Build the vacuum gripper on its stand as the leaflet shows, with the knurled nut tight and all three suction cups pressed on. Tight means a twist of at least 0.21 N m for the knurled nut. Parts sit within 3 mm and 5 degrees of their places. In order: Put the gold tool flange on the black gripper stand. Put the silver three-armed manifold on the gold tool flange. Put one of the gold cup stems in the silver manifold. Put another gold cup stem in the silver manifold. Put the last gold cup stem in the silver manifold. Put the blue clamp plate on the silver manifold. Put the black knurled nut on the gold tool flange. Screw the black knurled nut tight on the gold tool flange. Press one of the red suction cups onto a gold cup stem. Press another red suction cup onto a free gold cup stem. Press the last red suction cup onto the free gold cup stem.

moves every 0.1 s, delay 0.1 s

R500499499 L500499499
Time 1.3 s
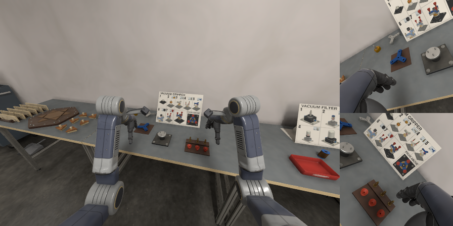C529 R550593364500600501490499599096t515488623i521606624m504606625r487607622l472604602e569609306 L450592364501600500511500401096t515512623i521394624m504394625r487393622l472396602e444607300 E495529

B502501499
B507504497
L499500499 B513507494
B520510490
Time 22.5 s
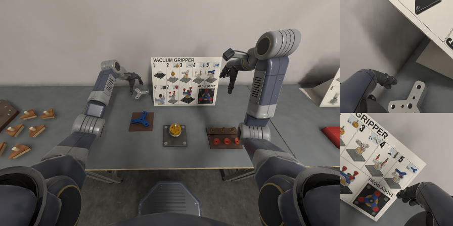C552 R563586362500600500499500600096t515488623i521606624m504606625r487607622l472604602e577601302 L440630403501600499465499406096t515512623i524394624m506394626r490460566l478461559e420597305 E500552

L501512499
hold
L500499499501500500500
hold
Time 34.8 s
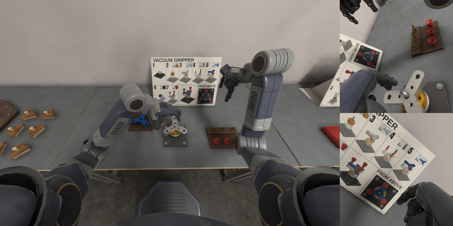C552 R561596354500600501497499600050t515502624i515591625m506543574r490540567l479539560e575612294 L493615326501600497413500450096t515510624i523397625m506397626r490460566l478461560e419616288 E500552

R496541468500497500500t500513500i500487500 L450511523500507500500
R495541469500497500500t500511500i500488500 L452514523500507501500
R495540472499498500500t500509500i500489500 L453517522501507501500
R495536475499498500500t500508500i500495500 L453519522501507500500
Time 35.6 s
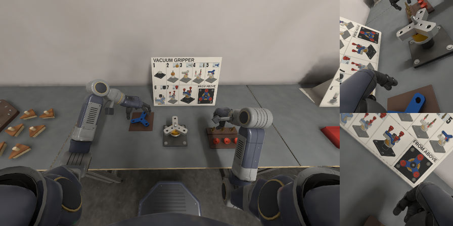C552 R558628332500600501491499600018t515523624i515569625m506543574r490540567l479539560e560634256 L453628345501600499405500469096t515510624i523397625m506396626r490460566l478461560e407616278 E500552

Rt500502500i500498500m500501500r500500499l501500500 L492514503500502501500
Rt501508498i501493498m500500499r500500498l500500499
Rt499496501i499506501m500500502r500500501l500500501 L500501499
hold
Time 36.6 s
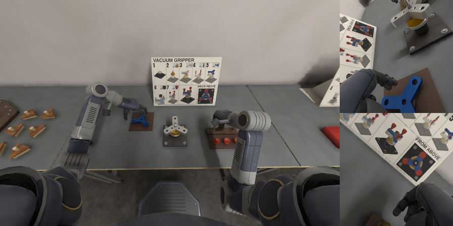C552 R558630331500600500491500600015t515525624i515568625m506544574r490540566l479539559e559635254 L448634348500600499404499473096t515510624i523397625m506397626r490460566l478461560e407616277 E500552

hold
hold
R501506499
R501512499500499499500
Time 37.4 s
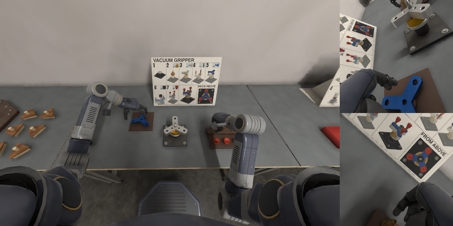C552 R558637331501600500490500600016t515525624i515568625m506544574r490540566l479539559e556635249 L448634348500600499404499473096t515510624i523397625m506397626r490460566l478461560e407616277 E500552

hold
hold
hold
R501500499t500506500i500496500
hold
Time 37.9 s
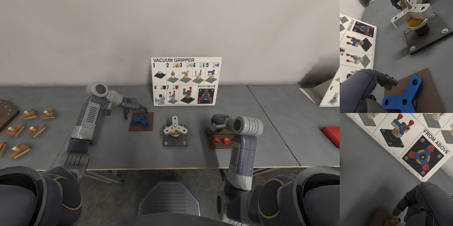C552 R558639331501600500490500600015t515525625i515568625m506544574r490540566l479539559e554636247 L448634348500600499404499473096t515510624i523397625m506397626r490460566l478461560e407616277 E500552

Rt500506500i500496500
R500500499t500505500i500495500
Rt500505500
Rt500505500i500495500
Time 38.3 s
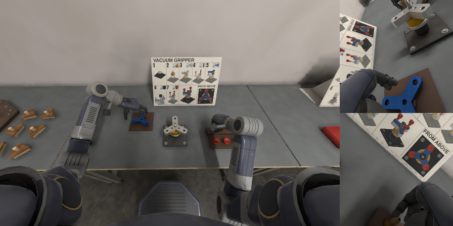C552 R558639331501600500490500600006t515532625i515563625m506544574r490540566l479539559e554636247 L448634348500600499404499473096t515510624i523397625m506397626r490460566l478461560e407616277 E500552

Rt500505500i501495500
Rt500505500i501495500
Rt500503499i500497499
Rt501507497i501493497m500500498r500500499l500500499
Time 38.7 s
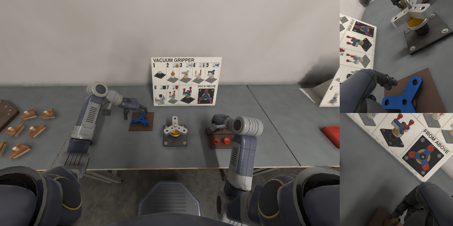C552 R558639331501600500490500600001t515536625i516560626m506544574r490540566l479539559e554636247 L448634348500600499404499473096t515510624i523397625m506397626r490460566l478461560e407616277 E500552

Rt501511496i501489496m500500497r500500497l501500497
Ri502489496
R501499499t501511496m500500497r500500497
R501497499m500500497r500500497l501500498
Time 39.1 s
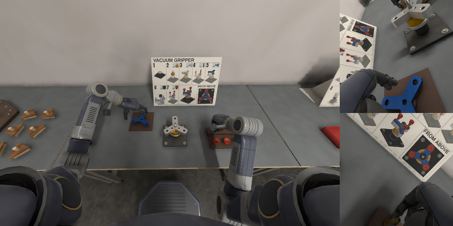C552 R558639331501600500490500600000t515537624i516559625m506544572r490540563l479539557e554636247 L448634348500600499404499473096t515510624i523397625m506397626r490460566l478461560e407616277 E500552

R501495499m500500497l500500498
R500493499m500500497r500500497l500500498
R500492499m500500497r500500497l500500498
R500491499
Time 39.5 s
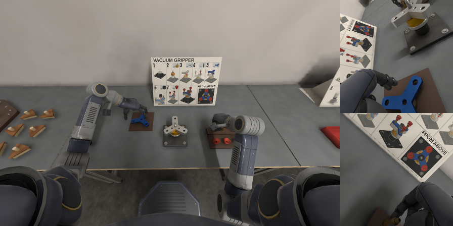C552 R558637331501600501490500600000t515537624i516559625m506544568r491540560l479539555e555636248 L448634348500600499404499473096t515510624i523397625m506397626r490460566l478461560e407616277 E500552

R501492499m500500497r500501498l500501498
R501493499
R500495499
Rm500501497r499501499l500501499
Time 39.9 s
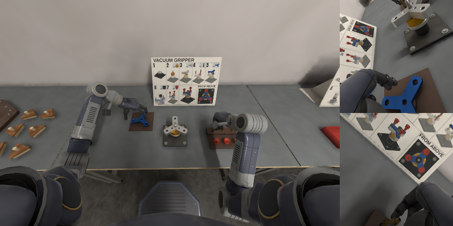C552 R558634331501600500490500600000t515537624i516559625m506544565r491541558l479540552e556635251 L448634348500600499404499473096t515510624i523397625m506397626r490460566l478461560e407616277 E500552

hold
hold
R495486498r500501499l500501499
R488472497501499500500
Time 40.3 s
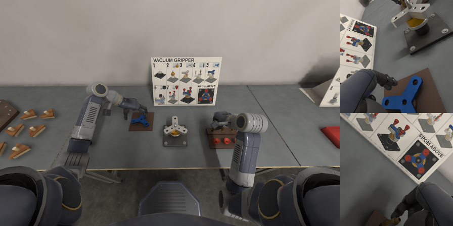C552 R558633331501600500490500600000t515537624i516559625m506545563r490542557l478541552e557635251 L448634348500600499404499473096t515510624i523397625m506397626r490460566l478461560e407616277 E500552

R476466496
R467466495500498500500
R470474495e512491531
R479485495e507493521
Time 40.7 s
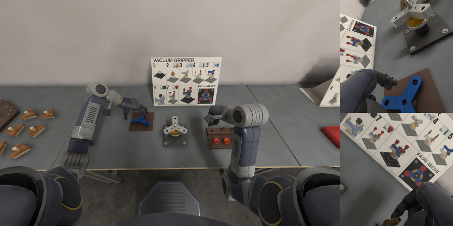C552 R547619330501600502488499599000t515537624i516559625m506545563r490542556l478542551e562633263 L448634348500600499404499473096t515510624i523397625m506397626r490460566l478461560e407616277 E500552

R485490495
R486490495
R484487497501499501500e513490519
R482487497501498501500e538480524
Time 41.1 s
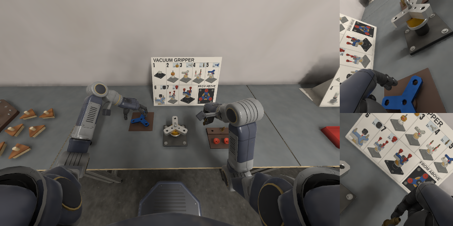C552 R539614328501600502488499599000t515537624i516559625m506545563r490542556l478542551e564630271 L448634348500600499404499473096t515510624i523397625m506397626r490460566l478461560e407616277 E500552

R476487494e553464534
R467485490499499500500e549448547
R459483489499498500500e529438556
R452483489499498500500e505436558
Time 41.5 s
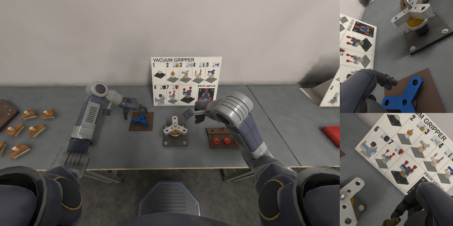C552 R527608325502600502486498599000t515537624i516559625m506545563r490542556l478542551e582615286 L448634348500600499404499473096t515510624i523397625m506397626r490460566l478461560e406616277 E500552

R447485489e483442553
R445490489500498501500e469450544
R449501489e469461532
R459512491500498501500e476472520
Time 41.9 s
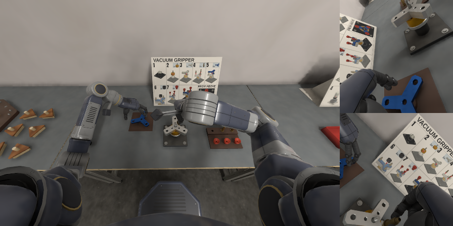C552 R505603321502600502483499599000t515537624i516559625m506545563r490542556l478542551e577589309 L448634348500600499404499473096t515510624i523397625m506397626r490460566l478461560e407616277 E500552

R473518494e487481510
R487520496500499501500e499487504
R495515498e504492501
hold
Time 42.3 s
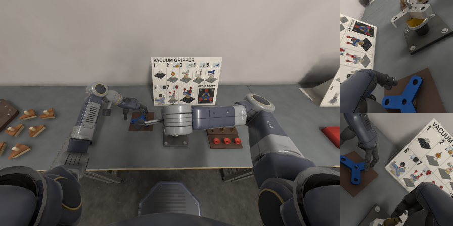C552 R494612318502600502482499598000t515537624i516559625m506545563r490542556l478542551e570579315 L448634348500600499404499473096t515510624i523397625m506397626r490460566l478461560e407616277 E500552

R501500499
hold
hold
R500503499
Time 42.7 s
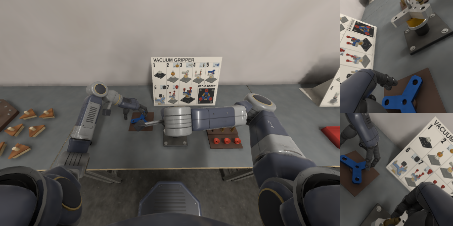C552 R494612319502600502482499598000t515537624i516559625m506545563r490542556l478542551e571579315 L448634348500600499404499473096t515510624i523397625m506397626r490460566l478461560e407616277 E500552

R500506500500499500500
R501507500
R501505499
R501505499t502511497r500501500
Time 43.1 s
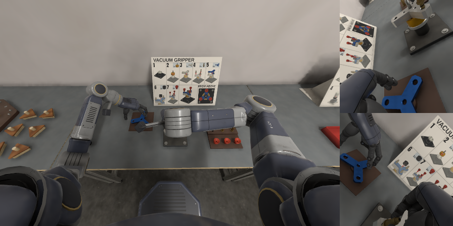C552 R494615319502600502481499598000t515537624i516559625m506545563r490542556l478542551e571580315 L448634348500600499404499473096t515510624i523397625m506397626r490460566l478461560e407616277 E500552

R501506498
R500507498
R500506499
hold
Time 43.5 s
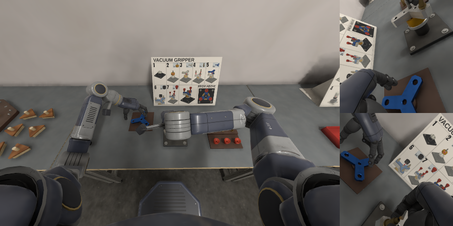C552 R494617319502600502481499598000t516538624i516558625m506545563r490543556l478542551e572582314 L448634348500600499404499473096t515510624i523397625m506397626r490460566l478461560e407616277 E500552

hold
hold
Rt501505498i501494498
R500499499t500501500i500499500
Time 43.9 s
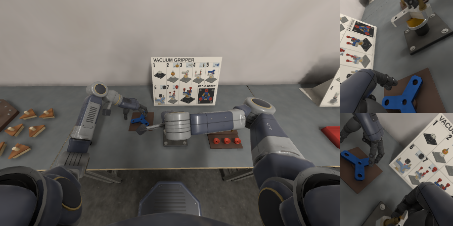C552 R494618319502600502481499598000t516537624i516559625m506545563r490543556l478542551e572582314 L448634348500600499404499473096t515510624i523397625m506397626r490460566l478461560e407616277 E500552

Rt500499500i500501500
Rt500498500i500502500
Rt501497500i500503500
Rt500490500i499508500m500500502r500499502l500499501
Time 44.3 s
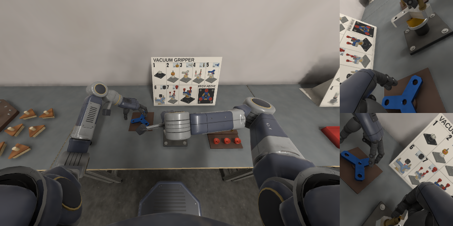C552 R494618319502600502481499598003t515535624i516561625m506545563r490543556l478542551e572582314 L448634348500600499404499473096t515510624i523397625m506397626r490460566l478461560e407616277 E500552

Ri499508500m500497504r500500504l501497503
Ri499505500m500500505r500499505l500499504
R501491498m500498505r500499503l500499503e499492503
R501477498m500500503r500497504l500501504e498475507
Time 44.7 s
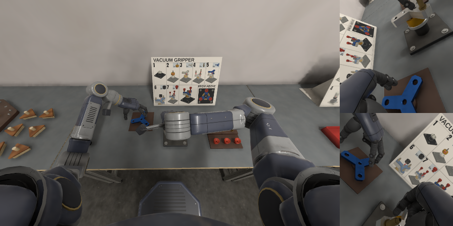C552 R494617319502600501481499598015t515526625i515569625m506544567r490542560l478540554e572582314 L448634348500600499404499473096t515510624i523397625m506397626r490460566l478461560e407616277 E500552

R514475501m500498504r500498503l501499504e515473501
R535484504500499500500m500499504r500498503l501499504e541487486
R549496507m500500502r500500502e558502472
R552503508500498500500m500500502r500500502e561508461
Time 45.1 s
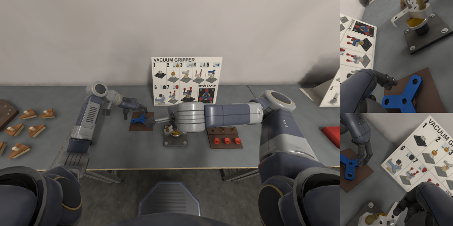C552 R504609320502600502480498598015t515525624i515569625m506542571r490539564l479539559e580573313 L448634348500600499404500473096t515510624i523397625m506397626r490460566l478461560e407616277 E500552

R551507508500498500500m500501502e559510453
R551508507e555510445
R552509506500499500500e549510437
R552512506500498500500m500501501e541510431
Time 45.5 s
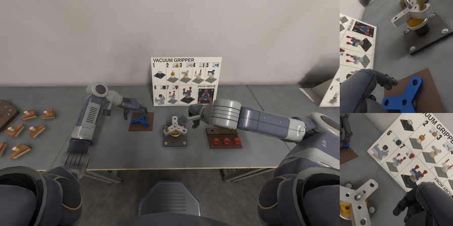C552 R526613324501600502478499597015t515525624i515569625m507543573r490540566l479539559e605578293 L448634348500600499404499473096t515510624i523397625m506397626r490460566l478461560e407616277 E500552

R553514507500498500500e531510431
R553514507e522507434
R551514506500499500500
R550514506500498501500
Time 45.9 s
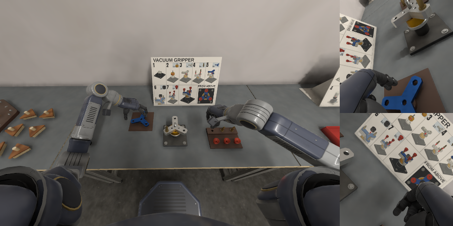C552 R549619328501600501475499597015t515525624i515569625m507543574r490540566l479539559e620582264 L448634348500600499404499473096t515510624i523397625m506397626r490460566l478461560e406616277 E500552

R546515505
R540517504500499500500
R529517503
R518515502500499499500
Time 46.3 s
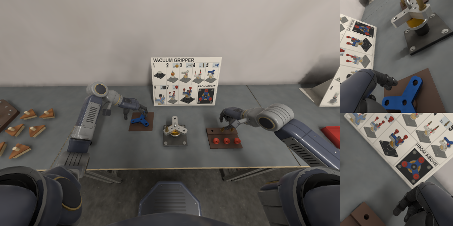C552 R568626331500600501473499596015t515525624i515569625m507543574r490540566l479539559e621584243 L448634348500600499404499473096t515510624i523397625m506397626r490460566l478461560e406616278 E500552

R510509500e500499496
R503503499
R500500499500500500500
hold
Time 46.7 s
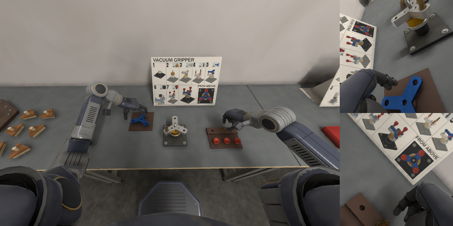C552 R572629331500600501472499596015t515525624i515569625m507543574r490540566l479539559e621584240 L448634348500600499404499473096t515510624i523397625m506397626r490460566l478461560e406616278 E500552

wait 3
R499499499
hold
R499499499
hold
hold
R500506500
R500513502
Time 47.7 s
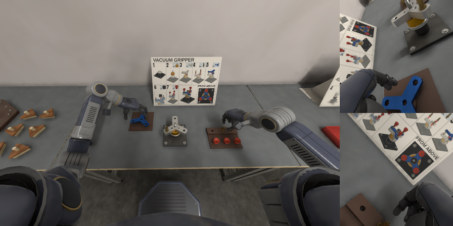C552 R571630331500600501472499596015t515525624i515569625m507543574r490540566l479539559e621584240 L448634348500600499404499473096t515510624i523397625m506397626r490460566l478461560e406616278 E500552

R500516502
R500516501
R500514499
R500511498
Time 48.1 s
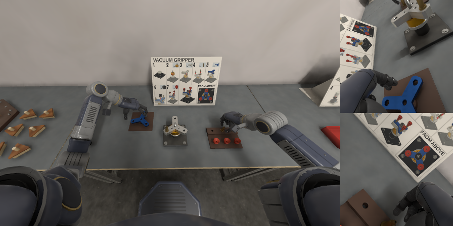C552 R572637332500600501472499596015t515525624i515569625m507543574r490540566l479539559e620588240 L448634348500600499404499473096t515510624i523397625m506397626r490460566l478461560e406616278 E500552

hold
R500501499
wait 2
Rt500505500i500495500
R499499500
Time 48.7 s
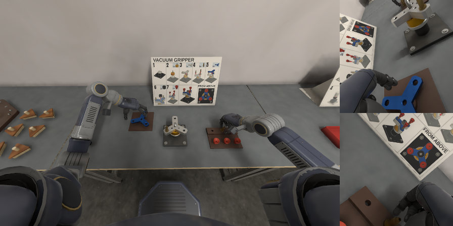C552 R572639332500600501472499596015t515525624i515569625m507543574r490540566l479539559e619590239 L448634348500600499404499473096t515510624i523397625m506397626r490460566l478461560e406616278 E500552

R500500501t499505500i500494500
R500500500t500505500i501494500
Rt500504500i501494500
Rt500505500i501494500
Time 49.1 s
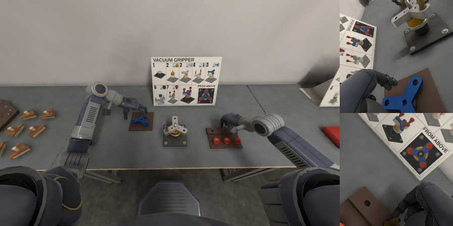C552 R572639332500600501472499596007t515531625i515563626m507543574r490540566l479539559e619590240 L448634348500600499404499473096t515510624i523397625m506397626r490460566l478461560e406616278 E500552

Rt500505500i501494500
Rt500505500i500497500
Rt500504498i500495498
Rt501508497i501491496m500500498r500501498l500500498
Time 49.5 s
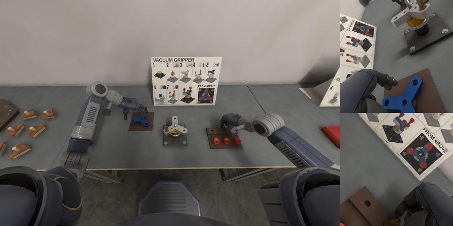C552 R572639332500600501472499596001t515534625i516558626m507543574r490540566l479539559e619590240 L448634348500600499404499473096t515510624i523397625m506397626r490460566l478461560e406616278 E500552

Rt501511496i502487495m500500497r500500497
R500498500i502489496m500500497l501500497
R500495500t501512496i502489496m500500497r500500497
R499493499m500500497r500500497l501501497
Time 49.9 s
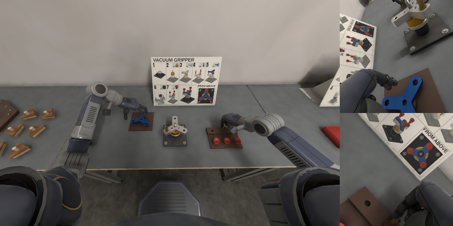C552 R572639332500600501472499596000t515535624i516557625m507543571r490540563l479539557e619590240 L448634348500600499404499473096t515510624i523397625m506397626r490460566l478461560e406616278 E500552

R499492499m500500497
R500491500m500500497r500500497l500500498
R500491500m500500497l500500498
R500493499m500500497r500501497l500500498
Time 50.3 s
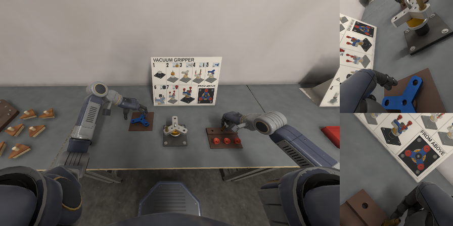C552 R572636333500600501472499596000t515535624i516557625m507544568r491540560l479540554e620588240 L448634348500600499404499473096t515510624i523397625m506397626r490460566l478461560e406616278 E500552

R499494499
Rm500500497r499501498l500501499
hold
hold
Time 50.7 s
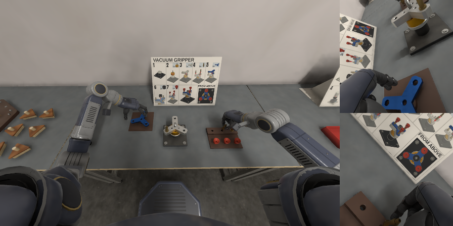C552 R572634333500600501472499596000t515535624i516557625m507544565r491541557l479540552e620587241 L448634348500600499404499473096t515510624i523397625m506397626r490460566l478461560e406616278 E500552

R490491500m500501499r500502499l500501499e502494510
R479482500
R468478501
R460478502499500500500
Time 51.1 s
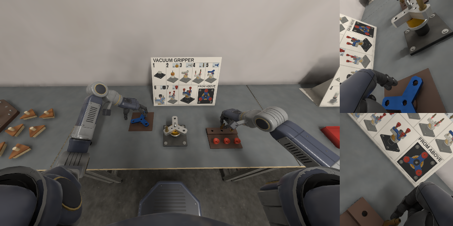C552 R567630333500600501472499596000t515535624i516557625m507545563r490542556l478541551e621586245 L448634348499600499404499473096t515510624i523397625m506397626r490460566l478461560e406616278 E500552

R455478503e497493549
R453478503e493490554
R451479503e487490558
R450481503e480490560
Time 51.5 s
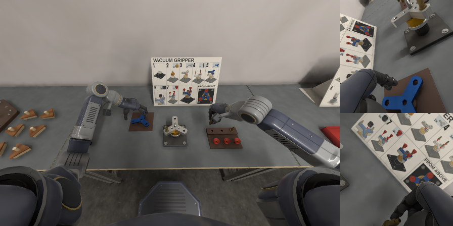C552 R548621334500600500472500596001t515535624i516557625m507545563r490543556l478541551e619583265 L448634348499600499404499473096t515510624i523397625m506397626r490460566l478461560e406616277 E500552

R450482504e474489559
R451484504e468488556
R450486503e463488552
R450488503e459489547
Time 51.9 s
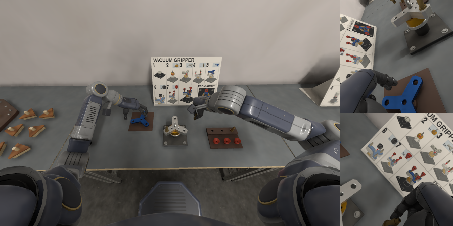C552 R527613336501600500472500596001t515535624i516557625m507545563r490543556l478541551e608577290 L448634348499600499404499473096t515510624i523397625m506397626r490460566l478461560e406616277 E500552

R455492503e461491537
R463497502e466495527
R475503500499500500500e477499517
R486508499t503511496
